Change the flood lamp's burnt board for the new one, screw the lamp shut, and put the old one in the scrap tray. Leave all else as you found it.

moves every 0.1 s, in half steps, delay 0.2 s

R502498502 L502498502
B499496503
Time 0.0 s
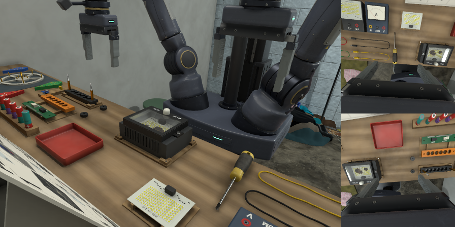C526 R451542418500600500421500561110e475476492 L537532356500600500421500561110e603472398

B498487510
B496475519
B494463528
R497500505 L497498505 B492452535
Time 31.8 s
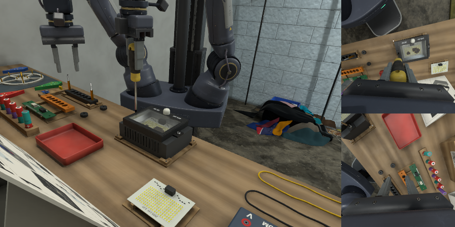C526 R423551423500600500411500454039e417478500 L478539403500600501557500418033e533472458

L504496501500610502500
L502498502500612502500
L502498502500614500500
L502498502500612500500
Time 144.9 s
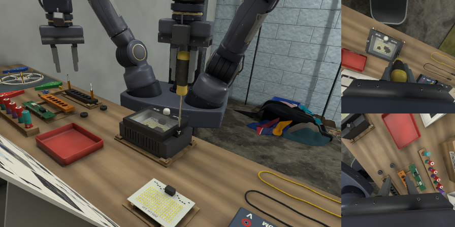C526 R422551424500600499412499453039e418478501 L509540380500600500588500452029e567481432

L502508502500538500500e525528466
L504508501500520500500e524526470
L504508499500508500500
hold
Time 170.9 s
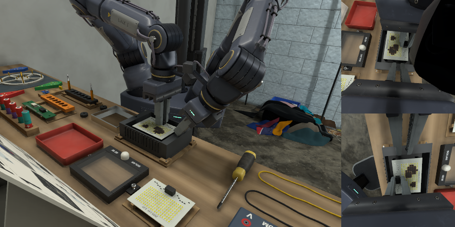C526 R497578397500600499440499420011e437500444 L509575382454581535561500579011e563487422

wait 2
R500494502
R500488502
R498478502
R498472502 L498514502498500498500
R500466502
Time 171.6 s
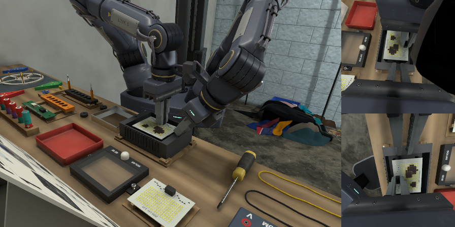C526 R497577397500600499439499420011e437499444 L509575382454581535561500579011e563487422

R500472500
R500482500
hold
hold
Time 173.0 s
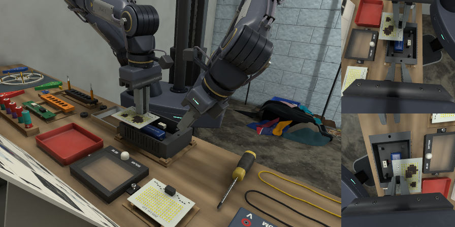C526 R477569393502600502439503421011e427497451 L509567369464589527561500579019e557487421

R394498482504500499500 L475502387469500460500
R394500484505502497500 L477506394469500462500
R396498484503502497500 L485520421475500471500
R403504486504500499500 L491536451484500483500
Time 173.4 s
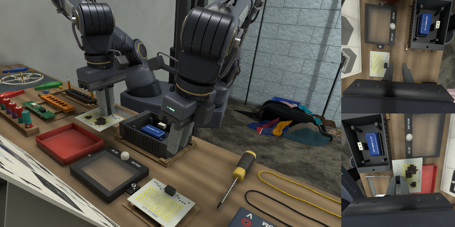C526 R454569389504600505438507421011e417500455 L505567345492599507561500579023e540497413

R432520490502500500500 L496538474492500492500
R464538496 L498534490495500497504
R489542498 L502518498
R498536502 L502506502
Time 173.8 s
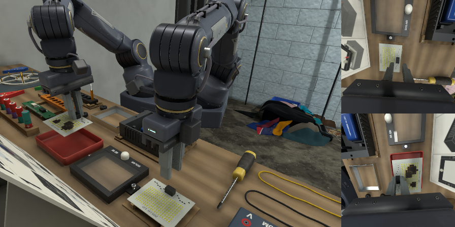C526 R439573386506600507438509422011e412503456 L503575338500600500561500579023e534503409

R500518502
R500504502500500500500 L500500502500500500504
L500498502500500500497
hold
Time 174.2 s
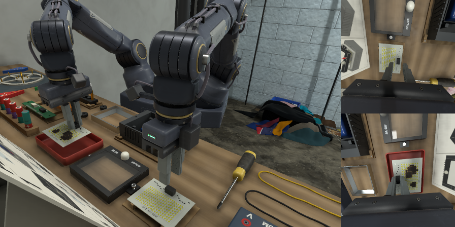C526 R439578386505600507438509422011e411505455 L503576338500600499561500579027e534503409

hold
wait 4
L503500503
hold
hold
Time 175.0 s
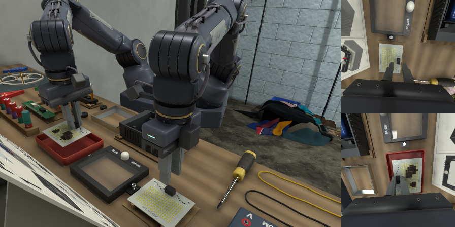C526 R439578386505600507438509422011e411505455 L503576338500600500561500579024e534503409

hold
R501510504e493512495
R499522506500498500500
R499532504
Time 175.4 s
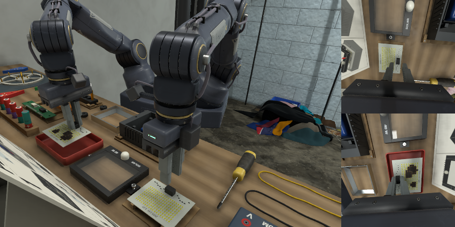C526 R439579387505600507438509422011e411505455 L504576338500600500561500579024e534503409

R500534502
R500528502
R500520502
R500510502
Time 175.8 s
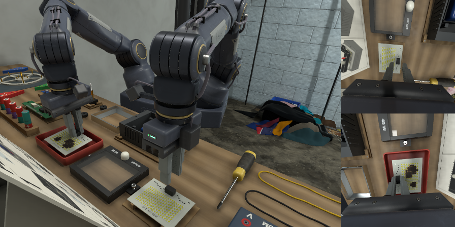C526 R439586387505600508439509421011e409508454 L504576338500600500561500579024e534503409

hold
hold
R500500502500500500515 L502512502
R500500502500500500511 L502526502
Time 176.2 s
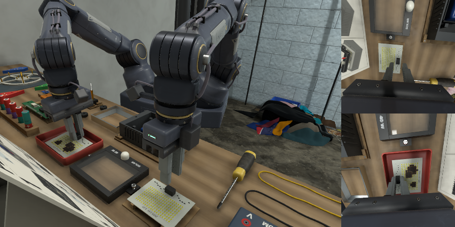C526 R439587387505600507439509421011e409509454 L504576338500600500561500579024e534503409

L500534502
L500532502
L500528502
R500494502 L502522502500500500476
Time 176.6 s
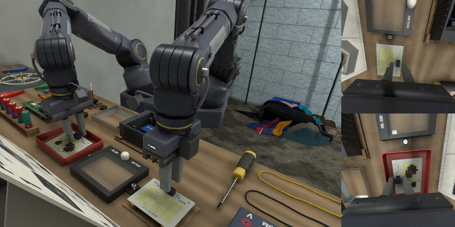C526 R439587387506600508439509421022e409509453 L504582338500600500561500579024e534504408

R500480502 L500512502
R502464502
R505448503 L500498502
R506442511
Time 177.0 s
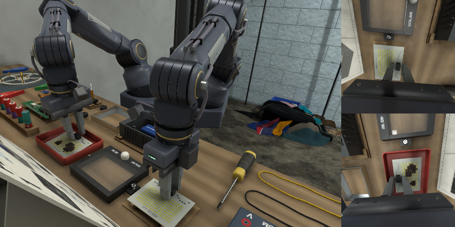C526 R439584387505600508439509421022e410507454 L504586338500600500561500579012e534505407

R519454533498500502500
R535474558
R548486578497500503500e497462550
R556492588495500503500e498460556
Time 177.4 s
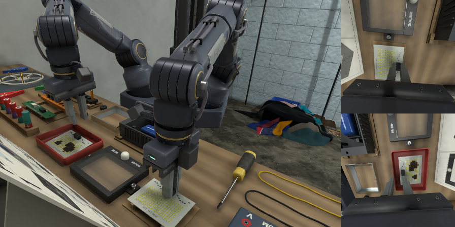C526 R443575393504600507439508421022e411500460 L504586338500600500561500579011e534505407

R557496592495500503500
R559498594497500503500 L500496502
R559498592497500503500 L500486502
R559498592 L500472502
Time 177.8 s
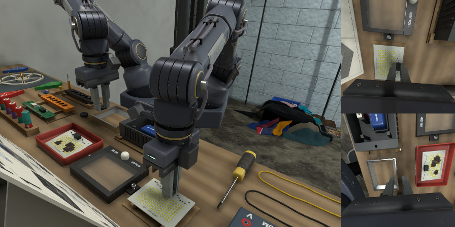C526 R454574412502600503439503421022e412490472 L504585338500600500561500579011e534506407

R552500581496498501500 L500466502
R543504566 L500470502
R528512543498500500500 L502482502
R513518520
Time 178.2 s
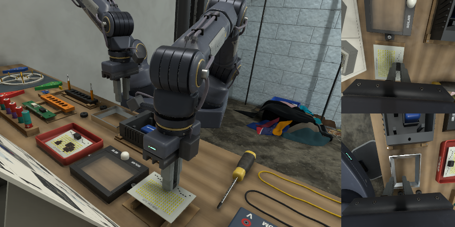C526 R465574429500600500439500420022e416483481 L504580338500600500561500579011e534504408

R503512505
hold
L500498502
hold
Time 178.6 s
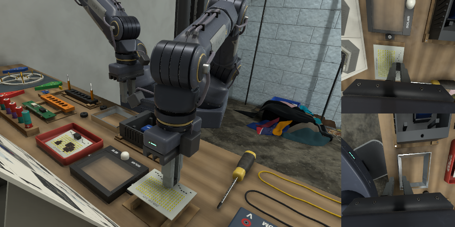C526 R466577432500600499439500421022e417483481 L504579338500600500561500579011e535504408

L500496502
L500482502
L499464504
L498452519
R500500502 L498450537e502460530
L495466569e509440549
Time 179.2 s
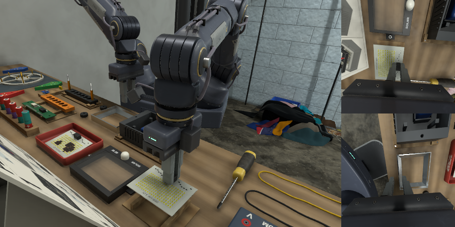C526 R466577432500600500439500421022e417483481 L504575339500600500561500579011e535501410

L490486596e516432562
L489496611
L489496617
L489498617
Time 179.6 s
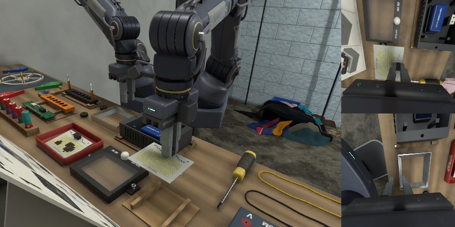C526 R466577432500600500439500421022e417483481 L502569355500600499561501579011e538487423

L487500619
L489500617
L491500608
L493504588
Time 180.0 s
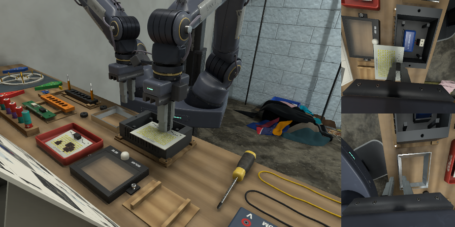C526 R466577432500600500439500421022e416483481 L499569380500600499561501579011e544477437

L494510567
L497520535
L499526515
L501520504
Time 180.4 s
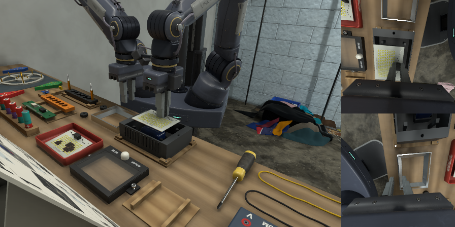C526 R466577432500600500439500421022e416483481 L497571396500600499561500579011e547474443

hold
hold
hold
hold
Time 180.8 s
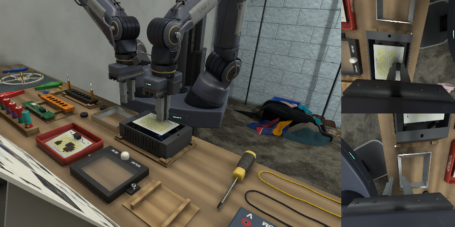C526 R466577432500600500439500421022e416483481 L497574397500600500561500579011e546474442

L500500500
L500504500
L500508500
L500510502
L500508502e488500501
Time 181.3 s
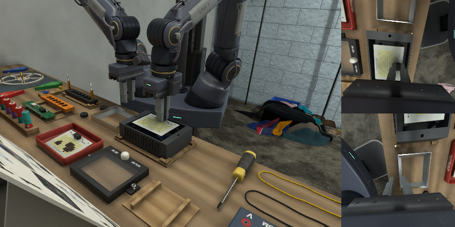C526 R466577432500600499439500421022e416483481 L497575397500600500561500579011e545475442

Re494506493 L500508502
L500512502
L500514502
L500514502
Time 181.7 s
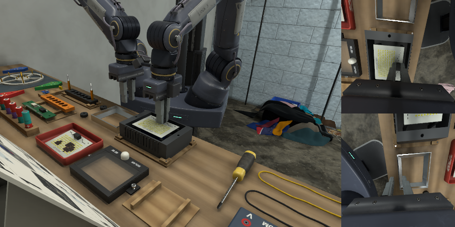C526 R466577432500600499439500421022e416484480 L497577397500600500561500579011e544475442

L500512502
L500510502
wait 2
L500504502
L500498502
L500496502
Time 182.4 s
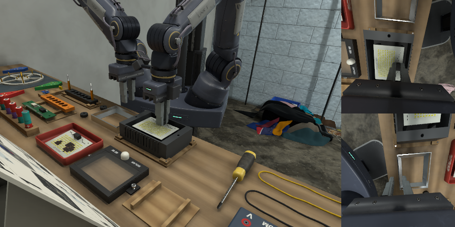C526 R466577432500600499439500421022e416484480 L497578397500600500561500579011e543475441

hold
hold
R500512500 L500496502500498500514
R500528500 L500496502500498500511
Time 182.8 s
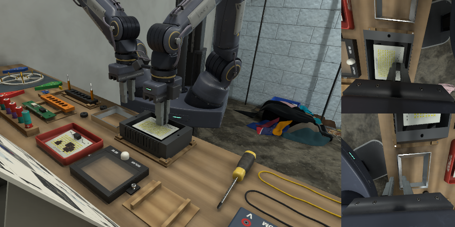C526 R466577432500600499439500421022e416484481 L497578397500600500561500579011e544475442

R500538502 L500496500500500500500
R498538502
R498532500
R500524502500500500478 L500498502
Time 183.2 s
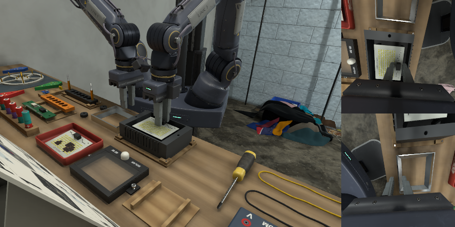C526 R466584431500600500439500421022e415486476 L497577397500600500561500579022e544475442

R500514502 L501482504
L503462503
L504446501
L505438497497498503503
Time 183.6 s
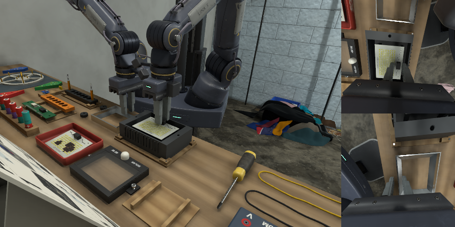C526 R466588431500600500439500421011e415487474 L497573397500600500561500579022e545474443

L513452485487486515500
L523470474477474527506
R502498502 L534480466469466537500
L539484461466464540508
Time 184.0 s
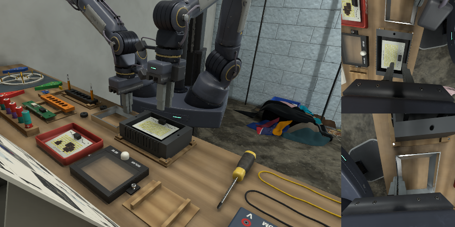C526 R466587431500600500439500421002e415487474 L499564394490599490552513584023e555471449

L540484458464462543500
R500496502 L540484460466462542503
R500486502 L543484462468462542500
R500474500 L544488466472464541500
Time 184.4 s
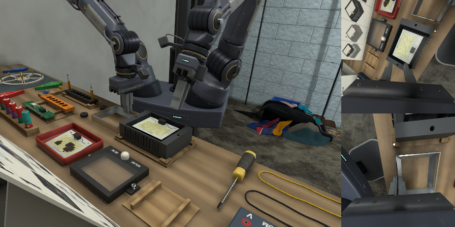C526 R466587431500600500439500421002e415487474 L508560385469586460519546587034e571471459

R500476500 L534492478483472534500
R500484502 L522496489491480526500
R500488502 L520498489494484522500
R500488502 L518498490496486519506
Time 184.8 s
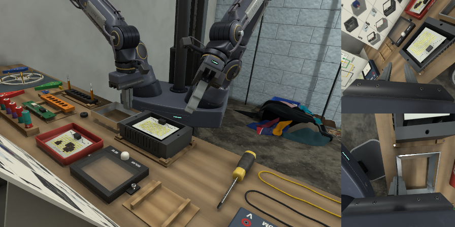C526 R466583431500600500439500421002e415486477 L515559380460570442487559580034e578471464

R500488502 L521498491496484519500
L521498491497482523500e491498506
R500496502 L525500491495480526500e489496505
L527498490494478528500e488498501
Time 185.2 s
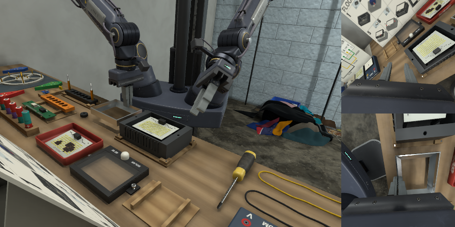C526 R466581431500600500439500421002e416485478 L519559378456562435469557576034e578471465

L534500486494476530500
L543504480492472539500
L552508474492468547507
L553514472493476551500e412500423
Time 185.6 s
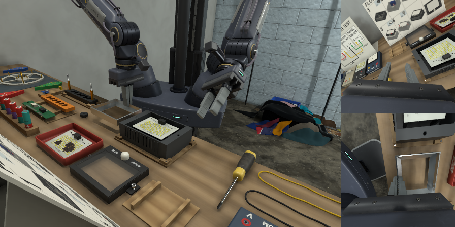C526 R466581431500600500439500421002e416485478 L526559374455548424443550565040e574471463

L549518471493488553504e415518390
L548524467495496554500e428546358
L552528464494498557500e460572345
L552532466494500555500e491590348
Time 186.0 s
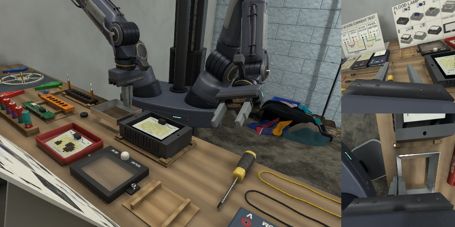C526 R466581431500600500439500421002e416485478 L537563368451527417421527556051e558474442

L545534472496502546500e515590380
L531536481497502531500
L515536493497500515505
L504526499
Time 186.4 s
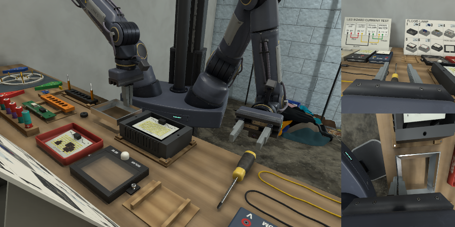C526 R466581431500600500439500421002e416485478 L547571361444507417417501556051e558492416

hold
hold
L498498502500500500497
hold
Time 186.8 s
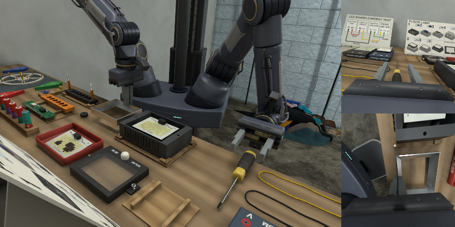C526 R466581431500600500439500421002e416485478 L547575361445505417417500555056e559496412

hold
hold
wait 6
R498480500
R500462500
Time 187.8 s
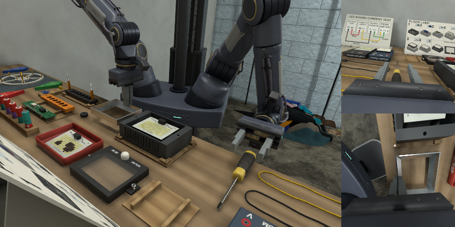C526 R466581431500600500439500421002e416485478 L547575361445506417417500555053e559496412

R507448494
R517446486
R541460464498500500500
R563480443496500501500e520522424
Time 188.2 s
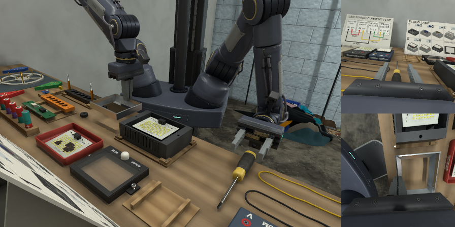C526 R467573430500600500439500421002e417482481 L547575361445506417417500555053e559496412

R580492427496500501500
R587498422494500499500
R586498426494500499500
R584498426494500499500
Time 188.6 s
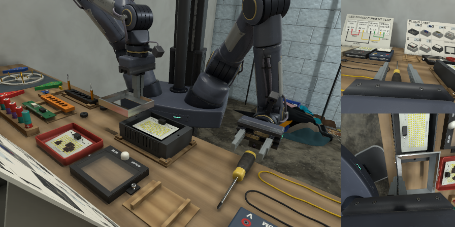C526 R481569418500600498439498421002e425488464 L547575361445506417417500555053e559496412

R569500440494500499500 L498498502
R555502453
R531510475496500499500
R512518491e506516482
